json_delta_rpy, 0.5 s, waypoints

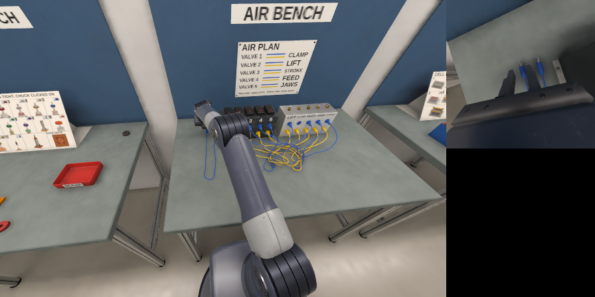R 792 159 47, 50 -3 -87, -7 -100 -1, 26. Base. Camera 22 145 657, 69 -8 -72, -11 -99 0

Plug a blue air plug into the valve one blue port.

{"arm": {"position": {"x": 0.2, "y": -0.8, "z": -31.1}, "rotation": {"roll": -0.4, "pitch": 0.0, "yaw": 0.0}}, "base": {"forward": 0.0, "left": 0.1, "turn_left": 0.0}}
